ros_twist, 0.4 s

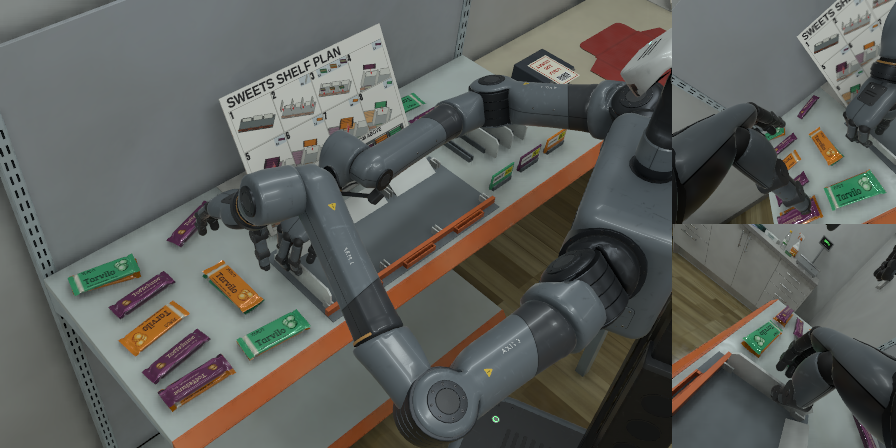R 565 166 66, 0 12 -99, 33 94 11, 21, tips 17 28 123, 25 66 124, 6 65 124, -13 41 66. L 600 313 252, 0 0 -100, -92 38 0, 96, tips 17 13 122, 29 -106 123, 6 -107 125, -18 -107 121. Base. Camera 118 1020 1194, 28 -63 -73, -90 -44 3

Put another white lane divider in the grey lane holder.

right_twist: {linear: {x: -0.040, y: -0.167, z: 0.029}, angular: {x: -0.02, y: 0.00, z: 0.00}}
right_gripper: {position: 0.021}
right_thumb: {thumb_x: 0.000, thumb_y: 0.000, thumb_z: 0.000}
right_index: {index_x: 0.000, index_y: 0.000, index_z: 0.000}
right_middle: {middle_x: 0.000, middle_y: 0.000, middle_z: 0.000}
right_ring: {ring_x: 0.000, ring_y: 0.000, ring_z: 0.000}
left_twist: {linear: {x: 0.000, y: 0.000, z: 0.000}, angular: {x: 0.00, y: 0.00, z: 0.00}}
left_gripper: {position: 0.096}
left_thumb: {thumb_x: 0.000, thumb_y: 0.000, thumb_z: 0.000}
left_index: {index_x: 0.000, index_y: 0.000, index_z: 0.000}
left_middle: {middle_x: 0.000, middle_y: 0.000, middle_z: 0.000}
left_ring: {ring_x: 0.000, ring_y: 0.000, ring_z: 0.000}
cmd_vel: {linear: {x: 0.000, y: 0.000}, angular: {z: 0.000}}
